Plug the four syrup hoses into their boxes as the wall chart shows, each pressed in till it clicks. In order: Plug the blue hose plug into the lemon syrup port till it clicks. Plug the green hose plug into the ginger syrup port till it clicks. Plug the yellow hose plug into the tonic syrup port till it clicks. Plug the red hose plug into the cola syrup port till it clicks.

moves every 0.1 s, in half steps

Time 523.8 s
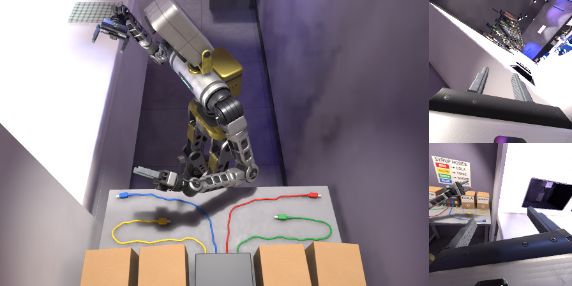C557 R385714514487507401408463509110e427773571 L433729372413450504456581539049e538787402

L480556501533486486500e527498518
L482560505533484486500
L482562507531484486500
L481566509531484486500
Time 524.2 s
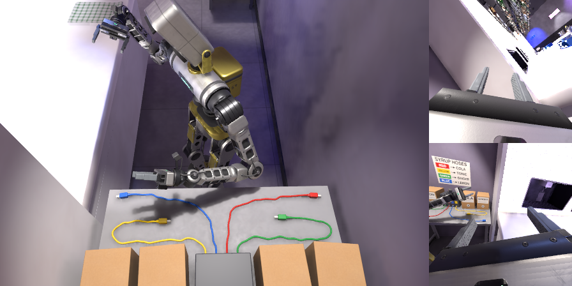C557 R385714514487507401408463509110e428773571 L429742372409461483458574553049e543786406

L483570513531482486500
L483570519531480486500
L483572523529480484500
L483572523529482482500
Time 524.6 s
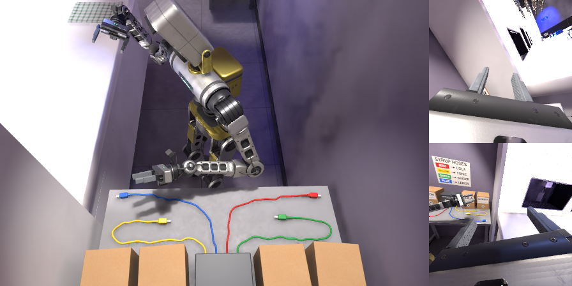C557 R385714514487507401408463509110e427773571 L425757376410477463457565563049e544787409

L485572523527484480500
L485570523527484478500
L483568523526484476500
L483566521526486474500
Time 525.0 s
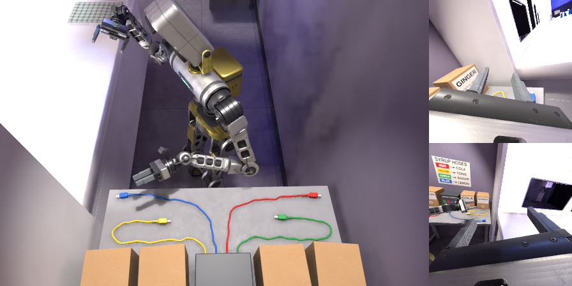C557 R385714514487507401408463509110e427773571 L422772381414500449459558570049e539790411

L483564519526488472500
L481560515524492469500
L479554513524494469500
L479548509526494472500
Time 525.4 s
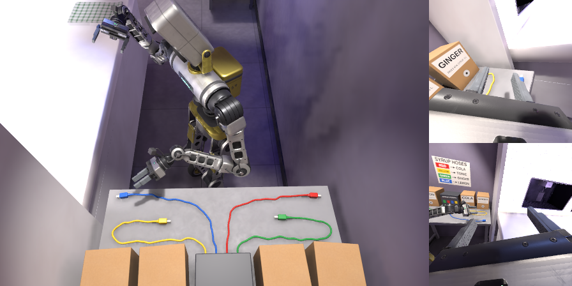C557 R385714514487507401408463509110e427773571 L418785385421528446466553578049e530792411

L479544509526496472500
L480540507526498470500
L480538505526498470500
L478532505526500472500
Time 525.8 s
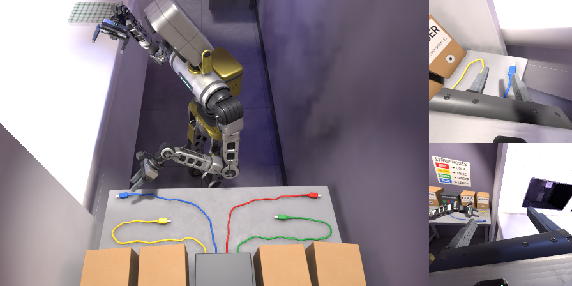C557 R385714514487507401408463510110e428773571 L413794386431554452474543586049e517793410

L478530503526502472500
L480528503526504470500
L480526505524504471500
L482522503522502473500
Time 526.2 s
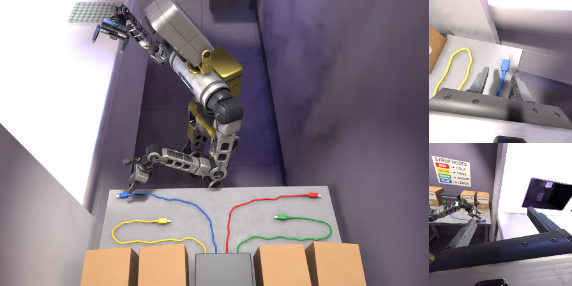C557 R385714514487507401408463510110e428773571 L409801387444576466484531594049e504791407

L486518501521502477500
L490514501517500483500
L494512502511500487500
hold
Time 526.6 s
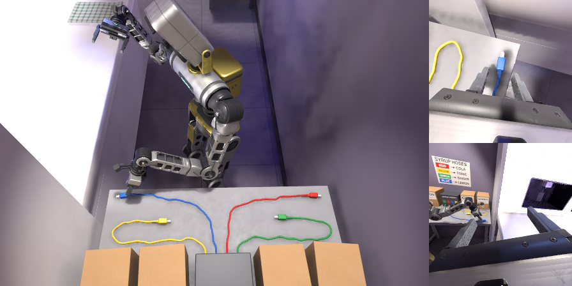C557 R385714514487507401408463510110e428773571 L406804387456587476489521597049e495789406

L500502500502500498500
hold
hold
hold
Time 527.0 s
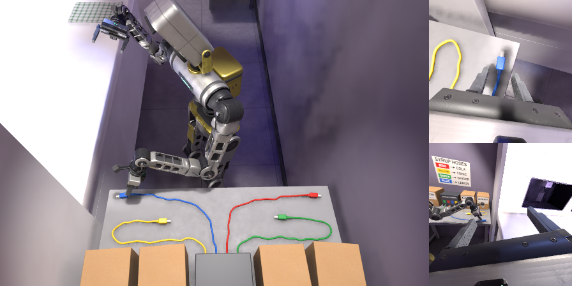C557 R385714514487507401408463509110e428773571 L406804387457587477489520597049e494789406

L494510496508498500494
L486520493518496501500
L483526491522496503500
L483528491522496503500
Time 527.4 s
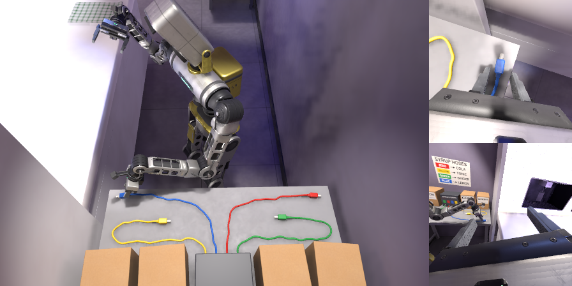C557 R385714514487507401408463510110e428773571 L403809386456589487486507599043e493788406

L484532493518496503500
L484532495510498503500
L486528497504500500500
L488520497
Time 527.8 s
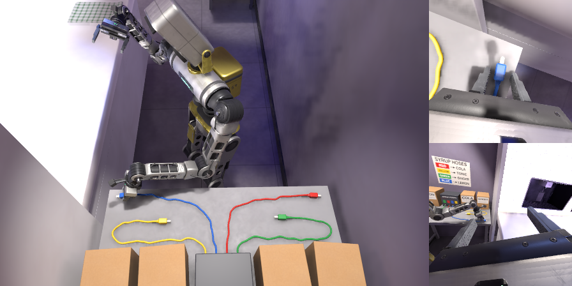C557 R385714514487507401408463510110e428773571 L400815385455589493485500599043e491788407

L492510498
L498504500
hold
hold
hold
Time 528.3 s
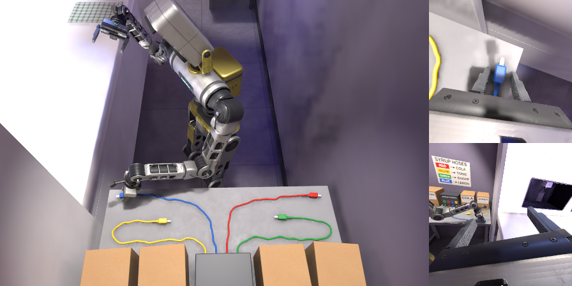C557 R385714514487507401408463509110e428773571 L400816385455589493485500599043e491788407

L500500498500500500460
L500500498500500500460
L500500500500500500474
hold
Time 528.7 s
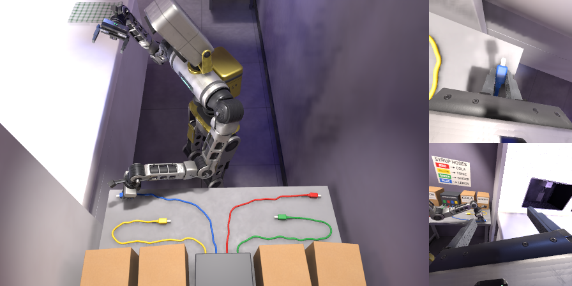C557 R385714514487507401408463509110e428773571 L400816385455589493485500599020e491788407

L500486500
L502462498
L510436493500494500500
L525420488500484500500
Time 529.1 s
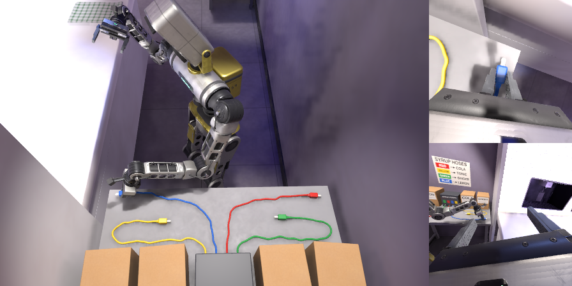C557 R385714514487507401408463509110e427773571 L401809384455589492483500599020e490787406

L546418477500478498500
L568430468498476498500
L587446461498474498500
L599460458498474496500
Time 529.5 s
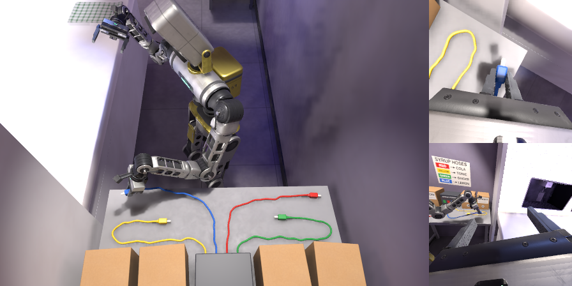C557 R385714514487507401408463509110e427773571 L414793378458589484466501594020e493787403

L603470458500474496500
L605478460500474498500
L607482460498474498500
L609486461498472496500
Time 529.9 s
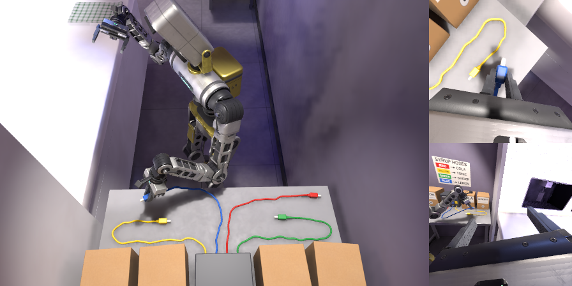C557 R385714514487507401408463509110e427773571 L437787369462589476449502586020e505789401

L611490463498472496500e581496479
L610492465498474496500e600486470
L610494465498474498500e602482478
L610496467500474498500e607478487
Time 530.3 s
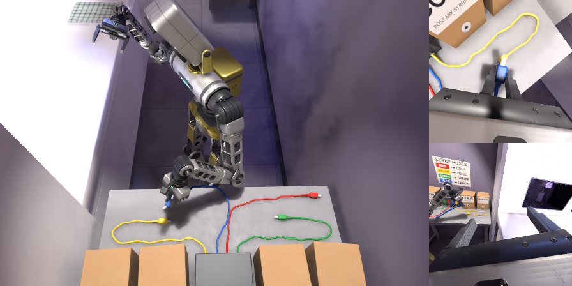C557 R385714514487507401408463509110e428773571 L460785362470590467433504574020e525787397

L612496469500474496500e617466491
L612498469498474496500e620456501
L610500471498474498500e617452517
L610502473498474498500e610450531
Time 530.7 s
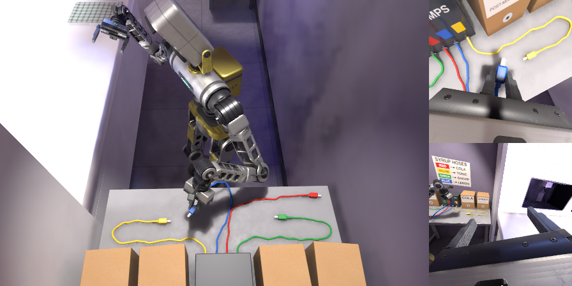C557 R385714514487507401408463509110e428773571 L484785355478590462420505559020e550779398

L612502473498474498500e597452544
L612504473498474498500e570472560
L612506475498474498500
L614510477498474496500
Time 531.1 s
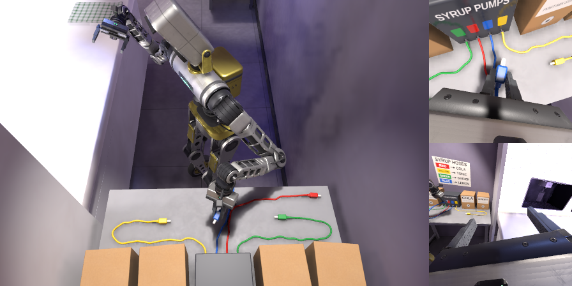C557 R385714514487507401408463509110e428773571 L508786349486590458410506543020e566773410

L614512477498474496500
L614516477498474496500
L612518479498474498500
L610522479498474498500
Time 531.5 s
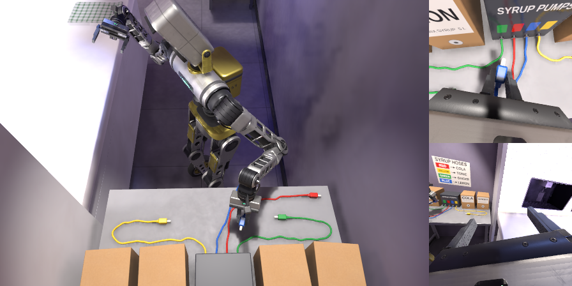C557 R385714514487507401408463509110e428773571 L533789345496590456403508524020e569773423

L608528477498474496500
L606536476498474496500
L594544476498476498500
L576552473498478498500
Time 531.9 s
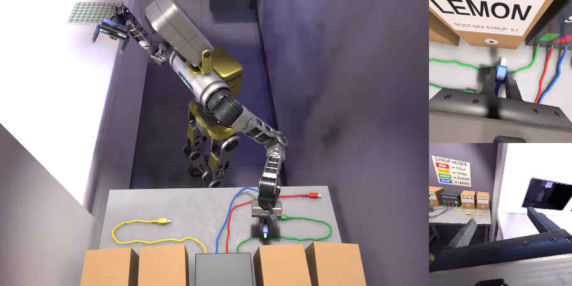C557 R385714514487507401408463509110e428773571 L555796340506589455401510506020e569773429

L550552471498482498500
L522546473498488498500
L505530480498494498500
L498514492
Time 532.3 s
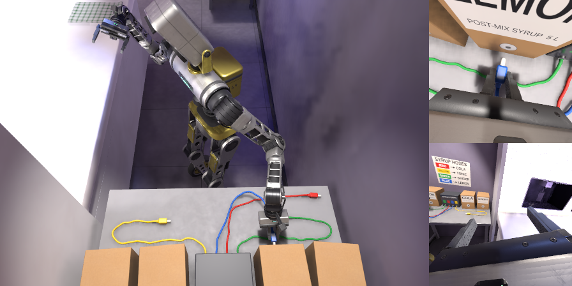C557 R385714514487507401408463509110e428773571 L563806334512589455401511496020e567775428

L498504498
hold
hold
hold
L495500484
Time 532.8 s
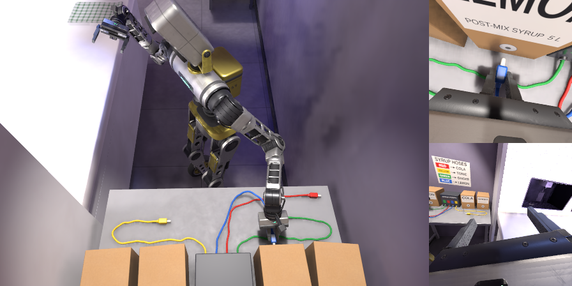C557 R385714514487507401408463509110e428773571 L562806334512589455401511496020e567775428

L492500467
L494500468
L499500476
L501500482
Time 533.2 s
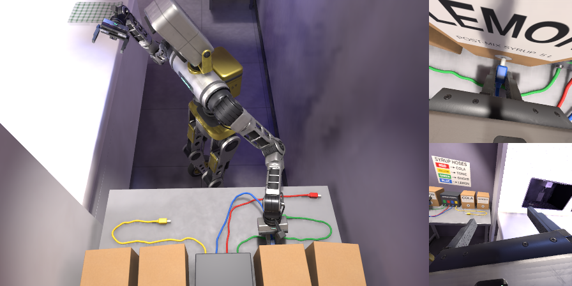C557 R385714514487507401408463509110e428773571 L561806328512589455401511496020e567775422

L501500482
L499500476
L500500470
L500500472
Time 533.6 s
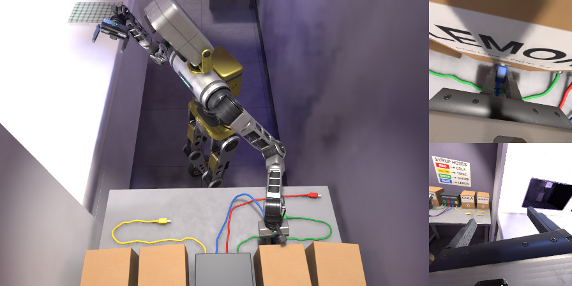C557 R385714515487507401408463510110e428773571 L562806325512589457401511495020e566774418

L500500468
L500500474
hold
hold
hold
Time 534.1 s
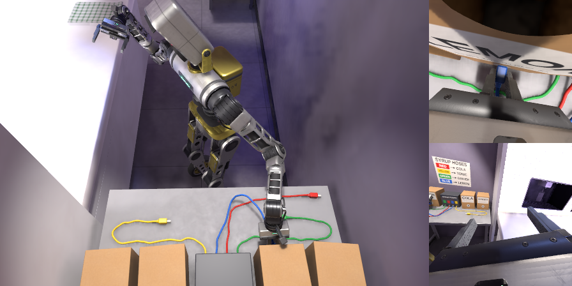C557 R385714515487507401408463510110e428773571 L562806324512590458401511496020e566774416

L499500488
L498500500
L498498504
hold
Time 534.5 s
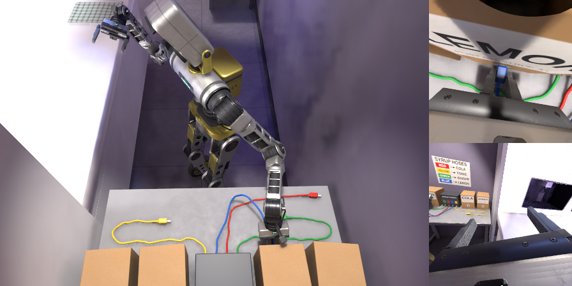C557 R386714514487507401408463510110e428773570 L562806324512589455401511495020e566775418

hold
L500498502500500500500
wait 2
L500498502
L500498502500500500529
hold
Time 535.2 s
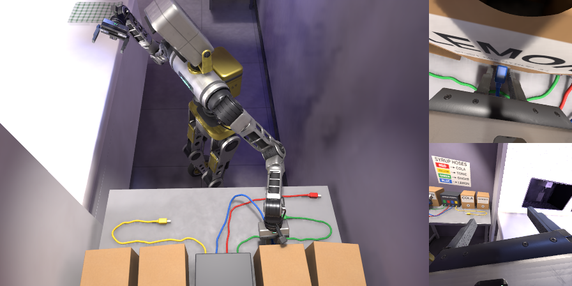C557 R385714514487507401408463509110e428773571 L562806324512589456401511495047e566775418

hold
hold
L500500500
L497484510498502500500
L497462522498504500500
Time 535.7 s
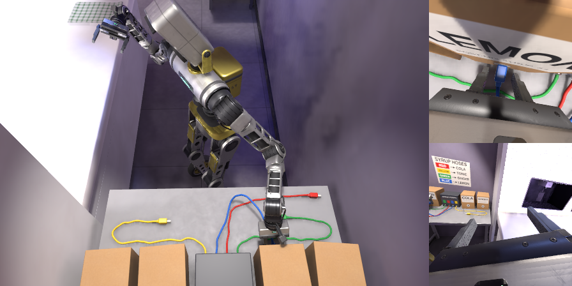C557 R385714514487507401408463509110e428773571 L562805325512589455401511496049e567775419

L498456528500514500500
L501462524500528500500
L505468522500536498500
L509468525500538498500
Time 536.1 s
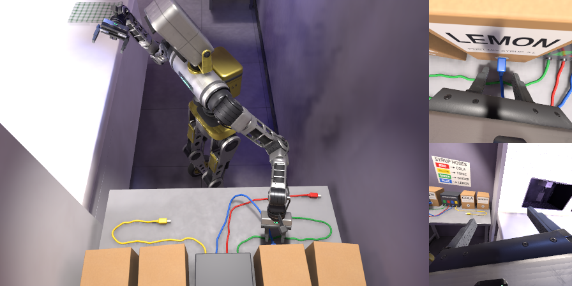C557 R385714514487507401408463509110e428773571 L562796331504588453402512513049e571771424

L512470529498538498500
L514474529498538498500
L518478531498538498500
L522482531500538496500e508490527
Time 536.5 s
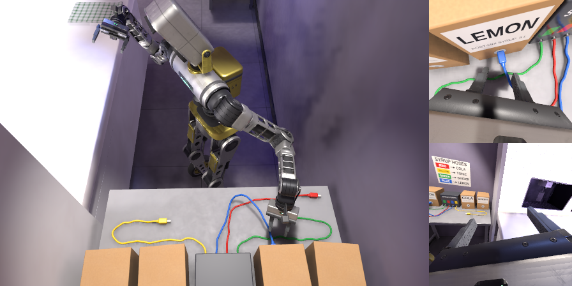C557 R385714514487507401408463510110e428773571 L565790337492588453410514541049e575767430

L524488534500540496500e497504520
L526494534500540498500e499500520
L526498534498538498500
L528502534498538498500e503494518
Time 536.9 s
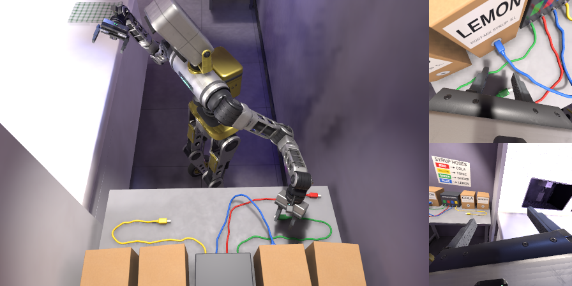C557 R385714514487507401408463509110e428773571 L570788344481588456426516565049e575766435

L526504534500538498500e496506508
L526508532500540496500e498504506
L524514532498540496500
L524516534498538498500
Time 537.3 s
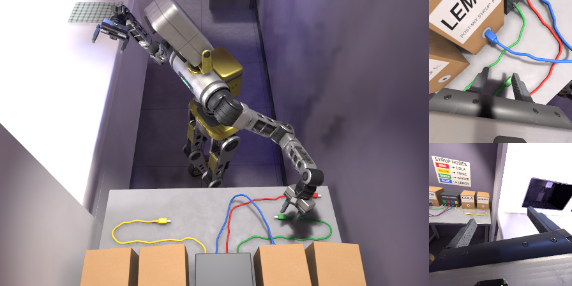C557 R385714514487507401408463509110e428773571 L576790351470588463448518584049e575766438

L524520532500538498500
L522522529500538496500
L518528525498540496500
L516532525498540498500
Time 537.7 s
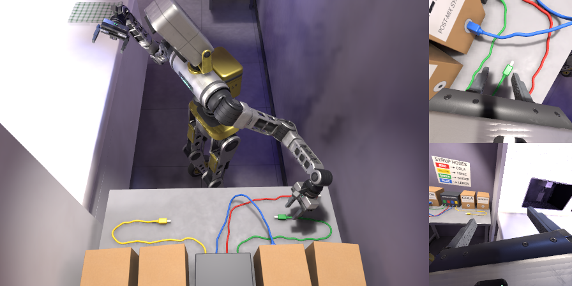C557 R385714514487507401408463509110e428773571 L581795358463589472475519595049e577763439

L513532519500536498500
L509530515500532496500
L505530510500524496500
L504528506500514498500
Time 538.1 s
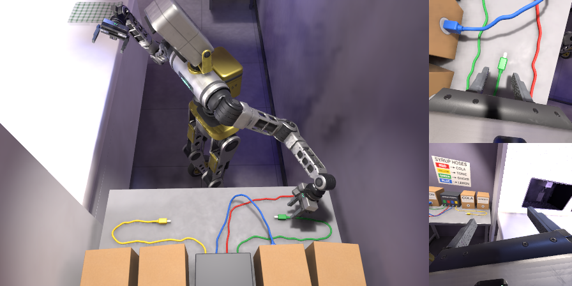C557 R385714514487507401408463509110e428773571 L583802361459589482498520598049e578762438

L502520502500506500500
hold
hold
hold
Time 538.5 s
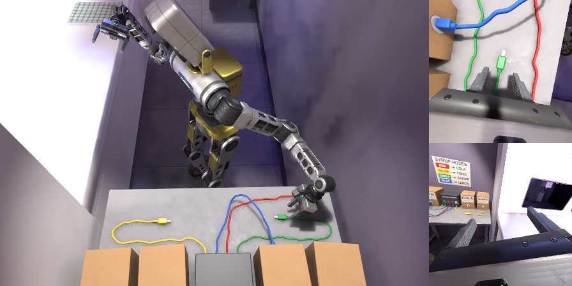C557 R385714514487507401408463509110e428773571 L583804362458589483501520598049e578763437

hold
L492510496508502498494
L484520493516502499500
L478526493522502499500
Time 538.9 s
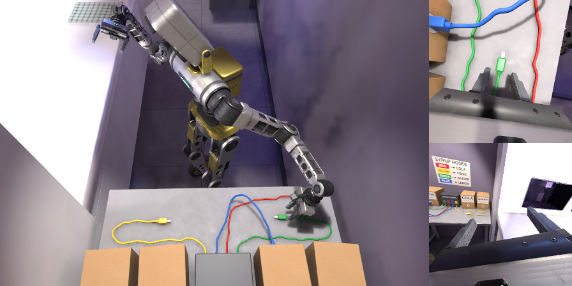C557 R385714514487507401408463509110e428773571 L581807361458590490502512599043e578762434

L478528495524504499500
L480532497518502499500
L482534499510502501500
L484528499504500500500
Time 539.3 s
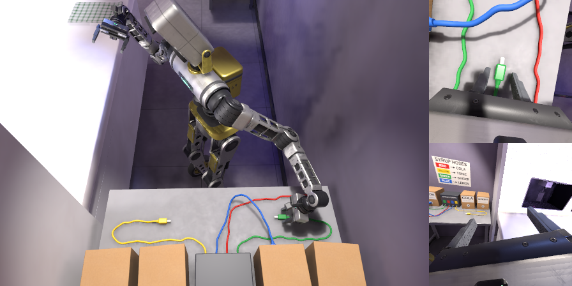C557 R385714514487507401408463509110e428773571 L576814360458591502504500600043e578763428

L490520499
L494512500
hold
hold
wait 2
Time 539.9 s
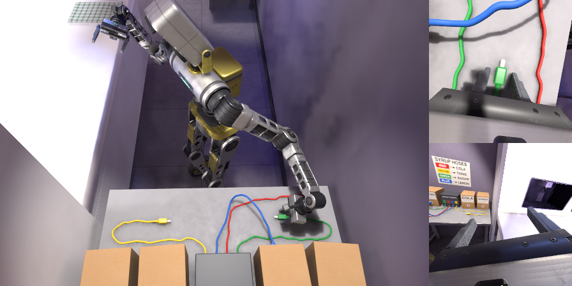C557 R385714514487507401408463509110e428773571 L575816360459591501504500600043e577764428

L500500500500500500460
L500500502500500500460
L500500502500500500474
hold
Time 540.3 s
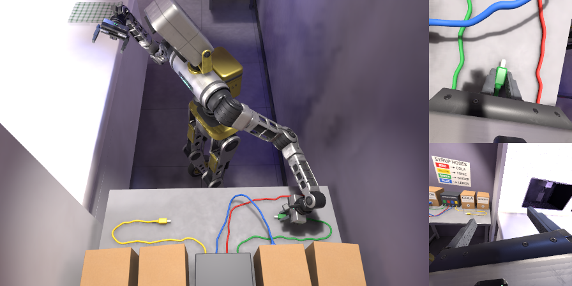C557 R385714514487507401408463509110e428773571 L575816360459591501504500600020e577764428

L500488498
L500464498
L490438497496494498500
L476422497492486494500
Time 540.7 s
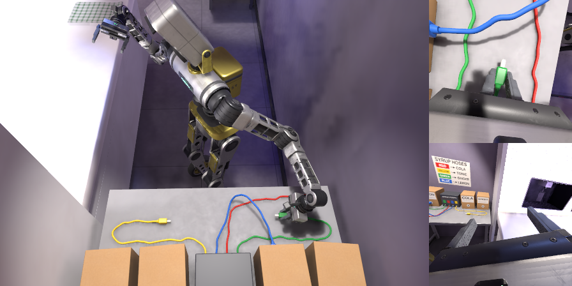C557 R385714514487507401408463509110e428773571 L575809360459591500502501600022e578762430

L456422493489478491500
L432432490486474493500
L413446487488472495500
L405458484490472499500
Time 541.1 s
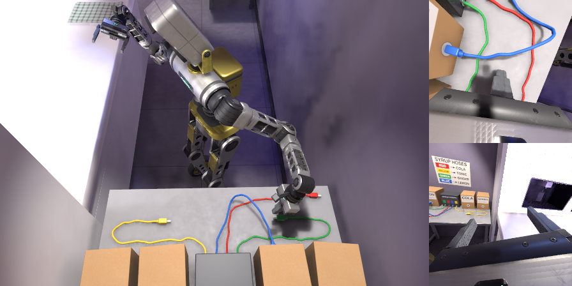C557 R385714514487507401408463510110e428773571 L561794358467593484484511598000e577764435

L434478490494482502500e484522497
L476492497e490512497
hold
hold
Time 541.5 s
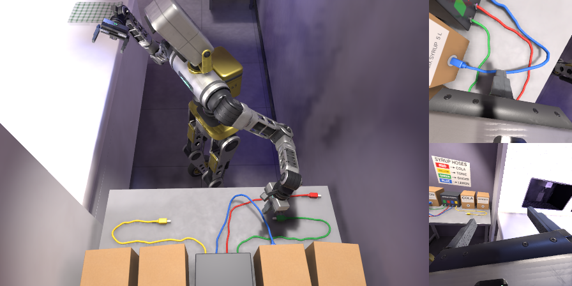C557 R385714514487507401408463510110e428773571 L553791356468592479476513596000e575767435

hold
L516492503498504500540
L534488506498508502540
L553500511496510504531
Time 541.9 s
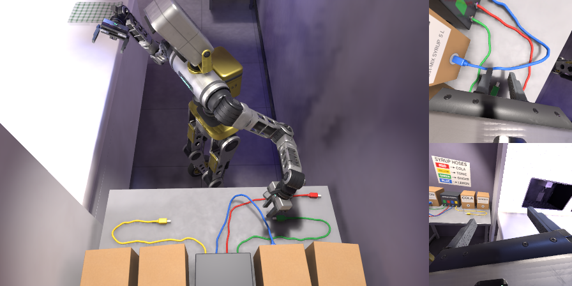C557 R385714514487507401408463509110e428773570 L556790357466592479479514597040e575766436

L567516512496512504500
L575530513494514502500
L575538513494514502500
L567542514496512502500
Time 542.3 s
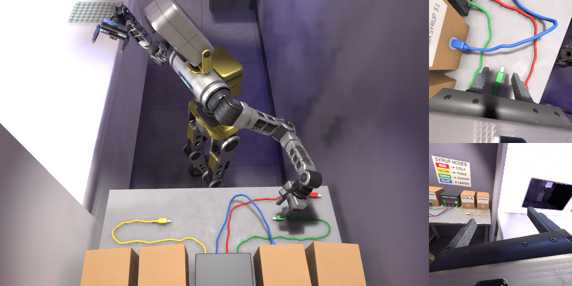C557 R385714514487507401408463509110e428773570 L572795360462590479488518598049e576764439

L557542512496512502500
L540538506496508502500
L522530503498504500500
L508518502
